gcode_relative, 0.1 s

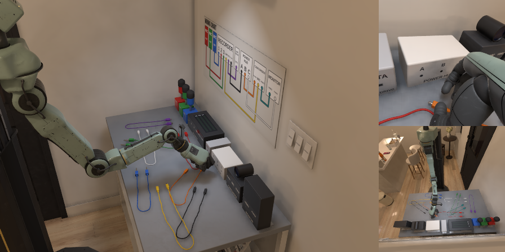R 721 227 829, 17 32 -93, 89 -47 0, 9, tips 22 37 128, 24 77 130, 8 52 89, -13 48 79. Base. Camera 612 -1149 1894, 3 85 -52, 100 -4 -1

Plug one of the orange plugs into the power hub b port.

G91 G1 X0.6 Y-0.5 Z-5.3 A-0.2 B0.0 C0.3 S1.2
M100 (thumb) 0.5 3.8 -1.5
M100 (index) 0.5 -3.9 -1.5
M100 (middle) 0.6 0.0 -2.1
M100 (ring) 0.0 0.1 -2.0
